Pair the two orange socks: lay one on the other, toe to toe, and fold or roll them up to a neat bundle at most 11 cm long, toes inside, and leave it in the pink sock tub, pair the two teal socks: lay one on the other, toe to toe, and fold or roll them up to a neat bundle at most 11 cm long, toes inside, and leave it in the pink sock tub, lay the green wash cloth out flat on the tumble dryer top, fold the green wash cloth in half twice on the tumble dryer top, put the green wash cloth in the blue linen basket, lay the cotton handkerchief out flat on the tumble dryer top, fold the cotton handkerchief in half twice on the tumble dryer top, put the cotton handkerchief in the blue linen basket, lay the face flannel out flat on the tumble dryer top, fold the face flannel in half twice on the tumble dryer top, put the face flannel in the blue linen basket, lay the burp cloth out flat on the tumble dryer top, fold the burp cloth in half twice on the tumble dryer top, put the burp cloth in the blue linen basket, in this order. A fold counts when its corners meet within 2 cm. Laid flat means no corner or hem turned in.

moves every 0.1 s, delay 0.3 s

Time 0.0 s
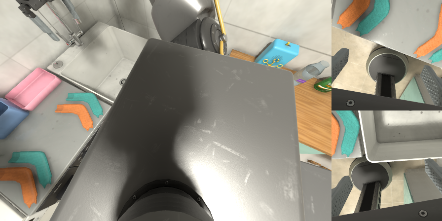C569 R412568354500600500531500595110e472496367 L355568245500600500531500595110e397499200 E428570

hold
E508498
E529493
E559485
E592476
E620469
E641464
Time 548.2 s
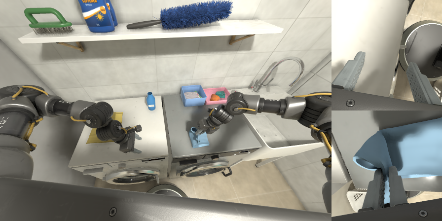C549 R551656334463593501592537511009e623565305 L466648311537592510511507401064e381568317 E505550

R513511501499500509500
R512514501499500509500
R508516501499500507500
R506516501500501506500
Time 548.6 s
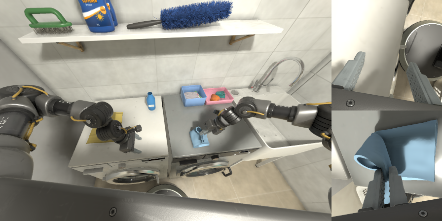C549 R558659335451587499586549510009e631569298 L466648311537592510511507401064e381568317 E505550

R502512500500500504500
R501508499500500502500e499503500
R500504500500500501500
hold
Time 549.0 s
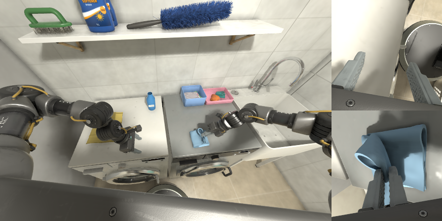C549 R562665335442582499581558510009e634574294 L466648311537592510511507401064e381568317 E505550

hold
hold
hold
R501500500
R502501500
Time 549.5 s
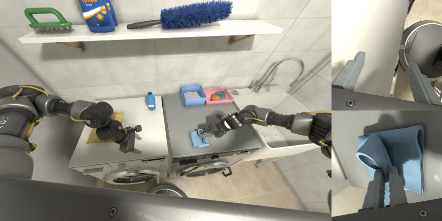C549 R562667335441581498580559510009e633575294 L466648311537592510511507401064e381568317 E505550

R502502499
hold
hold
hold
R500500500500500500515
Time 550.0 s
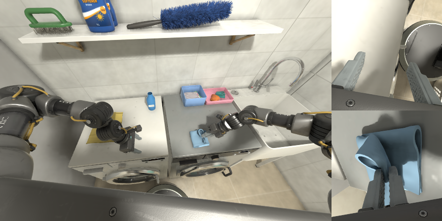C549 R562668335441581498580559510009e633575293 L466648311537592510511507401064e382568317 E505550

hold
hold
hold
hold
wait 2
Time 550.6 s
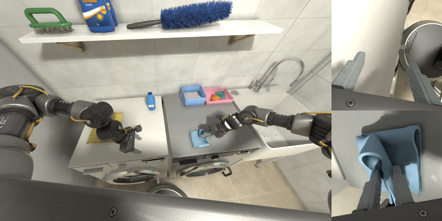C549 R562668335441581498580559510024e633575293 L466648311537592510511507401064e381568317 E505550

hold
R501499500500500499505
R503499500500500497500
R505499500501500494514
R507498501501500491500
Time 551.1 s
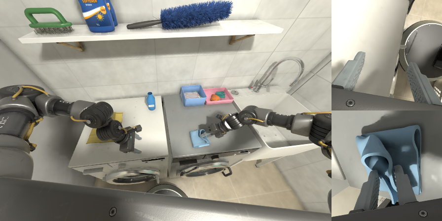C549 R562668335441581498580559510024e633575293 L466648311537592510511507401064e381568317 E505550

R509498501501500490506
R509498501501500489500
R509498501501500489503
R509498501501500489500
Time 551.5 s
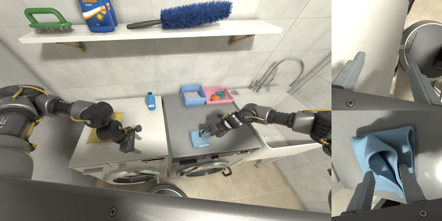C549 R565667335449586499586551510043e633573294 L466648311537592510511507401064e381568317 E505550

R508497501501500489500
R505496500501500489500
R502493500501500489500
R500490500501500490500
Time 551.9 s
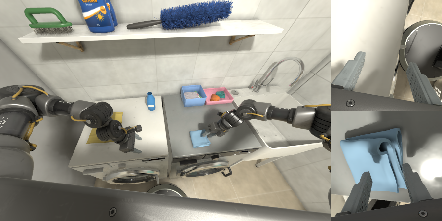C549 R569666336463593501593536511047e632570297 L466648311537592510511507401064e381568317 E505550

R500487500501500492503
R500486500501500493500e493484509
R500488500501500494497
R500491500500500495500
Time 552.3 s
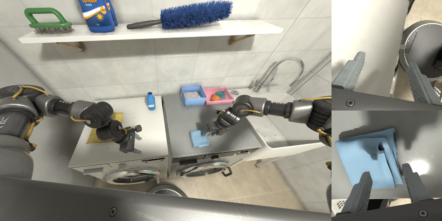C549 R569663336478597503597522511047e628566301 L466648311537592510511507401064e382568317 E505550

R500494500
R500497500500500499500
hold
hold
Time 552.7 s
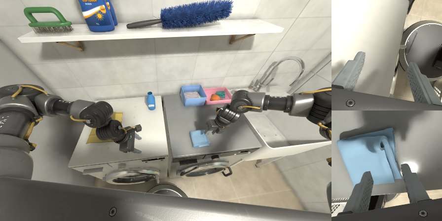C549 R570658336485599503598514511044e626560304 L466647311537592510511507401064e382568317 E505550

hold
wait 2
R497500500500500499500
R493499499500500497500
R488498498499500494500
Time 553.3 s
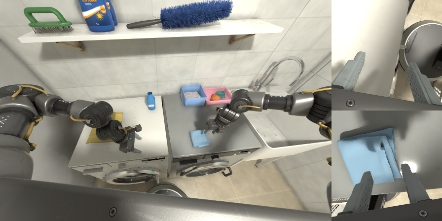C549 R570657336486599504598514511044e625559305 L466647311537592510511507401064e382568317 E505550

R483498498499501492500
R479499498499502490500
R478499498499502488500
R479499498499501488500
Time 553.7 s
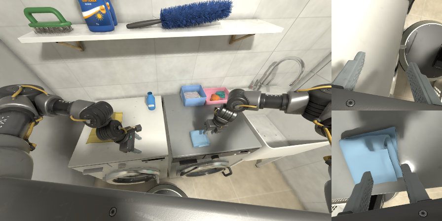C549 R567657335490599503599510511044e621559308 L466647311537593510511507401064e381568317 E505550

R480500498499501488500
R480504497500501488500
R481508497500500489500
R483512498500500490500e451503512
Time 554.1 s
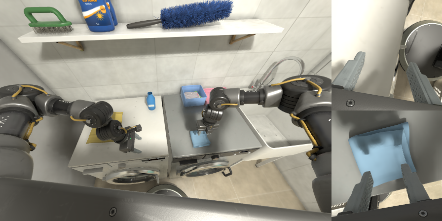C549 R558657334505600502599495509044e605559317 L466647311537592510511507401064e382568317 E505550

R486515499501500490500e452502509
R491518499501500492500e462506505
R497519499501500495500
R500516499
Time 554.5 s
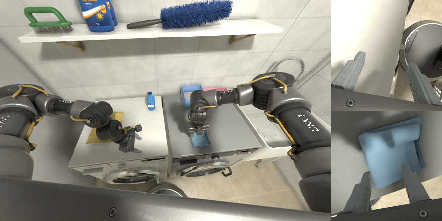C549 R550660333521598501597479508044e585560323 L466647311537592510511507401064e382568317 E505550

R501511500
R501507500
R500504500
R499505500
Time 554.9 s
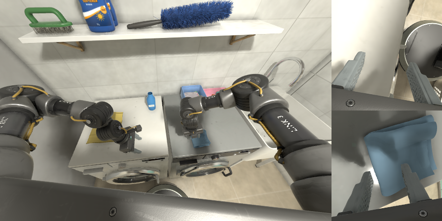C549 R548667333530596503595470508044e574564324 L466648311537592510511507401064e382568317 E505550

R499507500
R500508500
R501508500e502510498
R501506500
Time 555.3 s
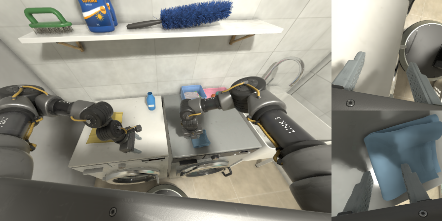C549 R548670333529596503595471508044e574566324 L466648311537592510511507401064e382568317 E505550

R500504500
hold
hold
hold
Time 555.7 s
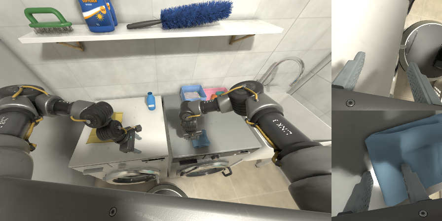C549 R548673333529596503595471508044e574570323 L466648311537592510511507401064e381568317 E505550

hold
R501501500500500500497
R502501500500500499500
R503501500500500498500
R503501500500500498497
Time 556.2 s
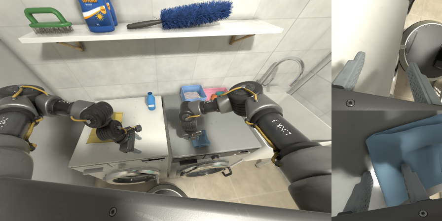C549 R548674333529596503595471508044e574570323 L466648311537592510511507401064e382568317 E505550

R503501500500500497500
R503500500500500497497
R504501500500500496500
R503501500500500496497
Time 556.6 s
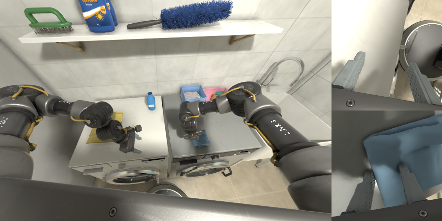C549 R549674334532595503595468508038e573571323 L466648311537592510511507401064e382568317 E505550

R503501500500500496500
R503501500501500497497
R504502500501500497500
R504501500500500497497
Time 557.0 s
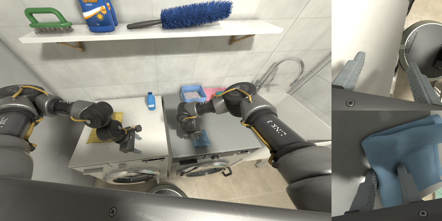C549 R550674334537593503593463508032e570571323 L466648311537592510511507401064e382568317 E505550

R505501500
R503501500500500499497
R503501500
R501500500500500500497
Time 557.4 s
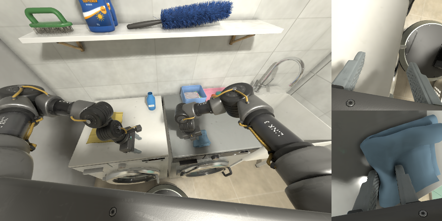C549 R551674334540591503591459508026e568572323 L466648311537592510511507401064e382568317 E505550

hold
R500500500500500500497
hold
R500500500500500500497
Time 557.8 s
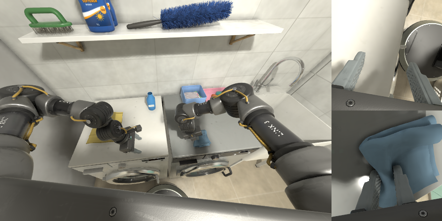C549 R552674334541591503591459507021e568572323 L466648311537592510511507401064e382568317 E505550

hold
R500501500500500501497
hold
R500500500500500500497
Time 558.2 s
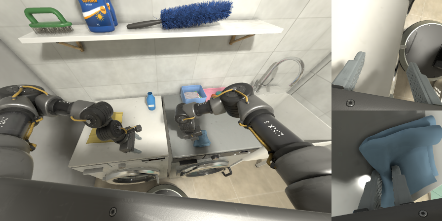C549 R552674334541591503591459507017e568572323 L466648311537592510511507401064e382568317 E505550

hold
R500501500500500500497
hold
R500501500500500500497
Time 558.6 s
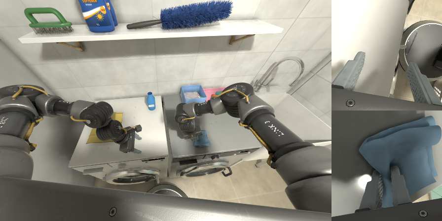C549 R552674334541591503591459507014e568572323 L466648311537592510511507401064e381568317 E505550

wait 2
R500498500500500502500
R501495500500500504500
R503489501499500507497
R505484501499500509500
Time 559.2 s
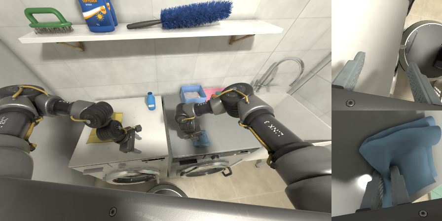C549 R552674334541591503591459507013e568572323 L466648311537592510511507401064e382568317 E505550

R507479501499500511497
R510477501499500512500
R512477502499500512500
R513477503499500512500e542479491
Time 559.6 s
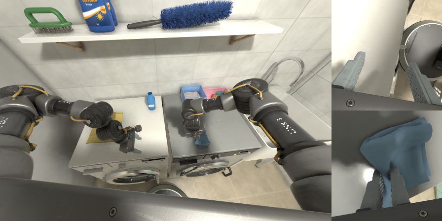C550 R553669334531595503595469508012e576567323 L466648311537592510511507401064e382568317 E505550

R512479504499497510500
R511482504499494508500
R509485503499489505500
R508488503499484502500
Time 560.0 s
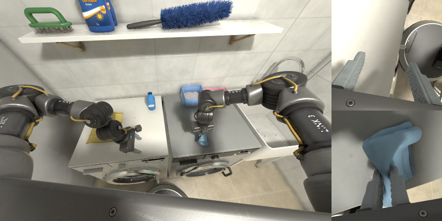C549 R558659335514599502599485509012e595559321 L466648311537592510511507401064e381568317 E505550

R506490503499481500500
R506490505500481500500
R506490505500482500500
R507491505500481500500
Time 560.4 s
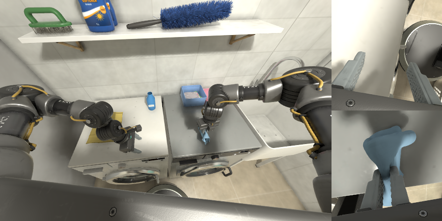C549 R561653336508600502596492527012e604553318 L466648311537592510511507401064e381568317 E505550

R506491506500481500500
R506491506500481500500e503487498
R505491507500481500500
R505491507500481500500
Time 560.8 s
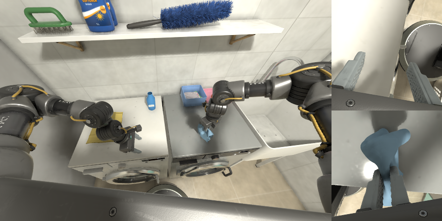C549 R564649339507600504585492552012e607549316 L466648311537592510511507401064e382568317 E505550

R505493506501481499500
R506492508502481499500
R506493508502481499500
R505493509502481499500
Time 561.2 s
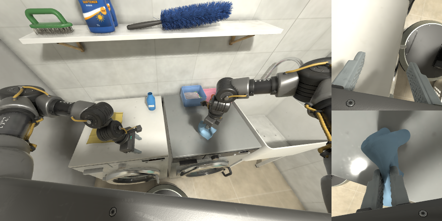C549 R566646341506600506567491573012e609545315 L466648311537592510511507401064e382568317 E505550

R504493510503481499500
R504493511503482499500
R505494511502481499500
R505494511502482499500e503493497
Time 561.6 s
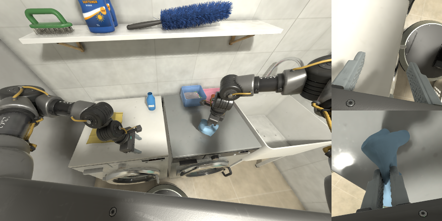C549 R568643345505599511544488589012e611542314 L466648311537592510511507401064e381568317 E505550

R504495511502483500500e502491497
R502496510502485500500e502496498
R502497507502490499500e501497499
R501498504501494499500e502500499
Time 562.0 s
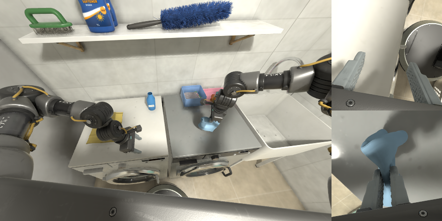C549 R570640350503599515519484597012e612539313 L466648311537592510511507401064e381568317 E505550

Re500500500
R500500501500499500500
hold
hold
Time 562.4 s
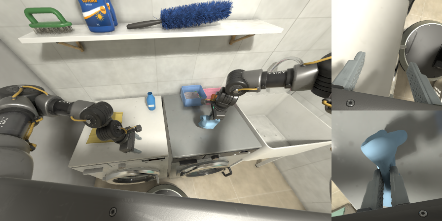C549 R571639353501599517506483598011e613538312 L466648311537592510511507401064e382568317 E505550

hold
hold
hold
hold
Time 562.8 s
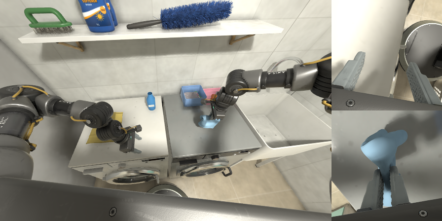C549 R571639353501599517506483598011e613538312 L466648311537592510511507401064e381568317 E505550

R501499499
B500500502
R502500499 L499500499501499500500 B500500503
R502500499 L498500499 B500500505
R503500498 L497500499500499500500 B500500507
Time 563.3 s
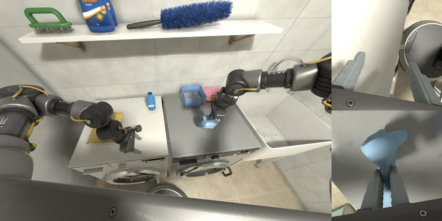C549 R571639353501599517506483598011e613538312 L466648311537592510511507401064e382568317 E505550

R503499498500501500500 L497500499 B500500509
R505500497 L497500499 B500500510
R507500496500502500500 L497500499500499500500 B500500511
R509500494500502500500 L498500499 B500500513
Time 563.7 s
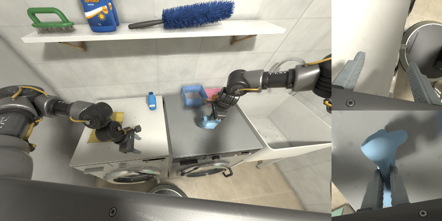C549 R572639352501599517506483598011e614538311 L465648311536592511513507401064e381568316 E505550

R510499494500502500500 L498500498 B500500514
R511499493500502500500 L498500498 B500500515
R513500492500502500500 L497500499500499500500 B500500517
R513500491500503500500 B500500518
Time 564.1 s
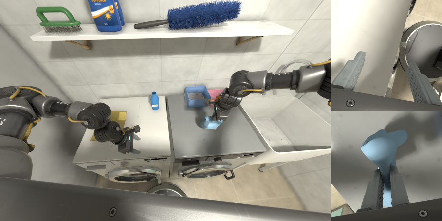C549 R575639351502599517509483598011e617538310 L464648311536592512514507401064e380568315 E505550

R515500491500503500500 L498499499 B500500519
R516500490500503500500 B500500520
R517500489500504500500 L498500499500499500500 B500500521
R517500488500504500500e514497488 B500500522
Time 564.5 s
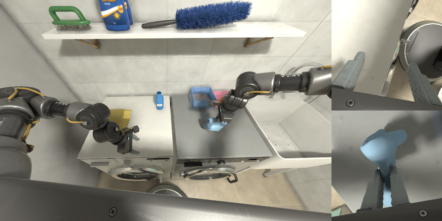C549 R580639348502598517512483598011e621538307 L463648310536592512515507401064e379568315 E505550

R518500487500504500500 L499500499 B500500522
R518500486500504500500 L499500499 B500500523
R518500485500504500500 L498500499 B500500524
R519500485500504500500 B500500525
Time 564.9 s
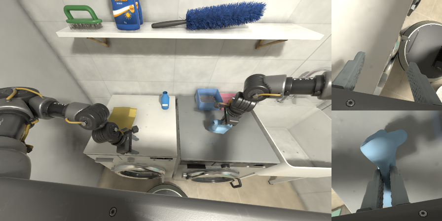C549 R587639343503598517518483597011e627538302 L462648310536592512515507401064e378568314 E505550

R520500484499504499500 B500500525
R520500484499505499500 B500500524
R519499483500505500500 B500500525
R519499482500505500500 B500500525
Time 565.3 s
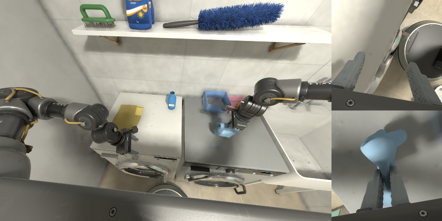C549 R595639337504598517524482596011e634538295 L462648310536592512515507401064e378568314 E505550

R519500481500505500500e515499480 B500500525
R519500482500505500500e514499480 B500500524
R519500481500504500500 B500500524
R518500481500504500500 B500500524
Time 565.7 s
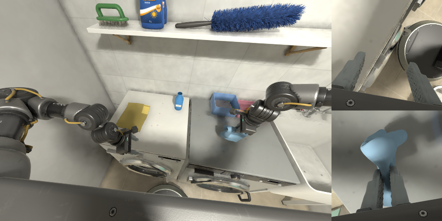C549 R603639330506599516531483594011e641539288 L462648310536592512515507401064e378568313 E505550

R517500481500505500500 B500500523
R517500482500505500500 B500500522
R516500481500504500500 L501500500 B500500522
R515500481500504500500 B500500522
